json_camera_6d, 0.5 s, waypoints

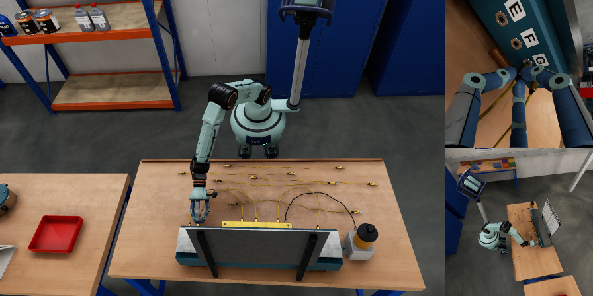R -107 328 1352, -1 98 -19, -92 -8 -39, 8, tips 0 -12 147, 10 6 147, -11 6 147. Base. Camera 1310, -10 -62 -78
{"arm": {"position": [-0.107, 0.328, 1.352], "rotation": [0.400, -0.167, -0.901, -0.917, -0.082, -0.391], "gripper": 0.008, "thumb": [0.000, -0.012, 0.147], "index": [0.010, 0.006, 0.147], "middle": [-0.011, 0.006, 0.147]}, "base": [0.000, 0.000, 0.000]}

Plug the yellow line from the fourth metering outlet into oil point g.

{"arm": {"position": [-0.107, 0.329, 1.352], "rotation": [0.400, -0.167, -0.901, -0.917, -0.082, -0.391], "gripper": 0.000, "thumb": [0.000, -0.008, 0.144], "index": [0.005, 0.003, 0.144], "middle": [-0.006, 0.003, 0.144]}, "base": [0.000, 0.000, 0.000]}
